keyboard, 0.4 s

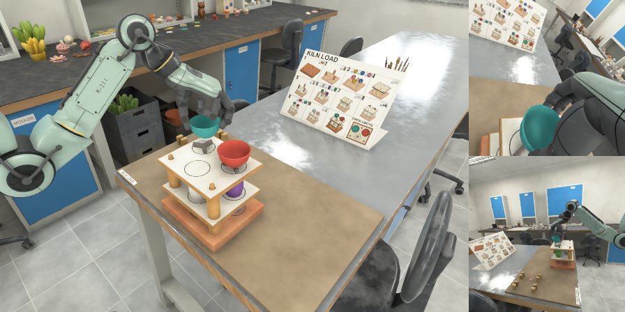R -75 377 653, 2 100 1, 99 -2 14, 68, tips 19 12 149, 30 100 150, 8 99 150, -14 52 68. Base. Camera 645, 0 60 80, 100 0 0

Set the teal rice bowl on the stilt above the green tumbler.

> a6 f11 s5 q2 x15
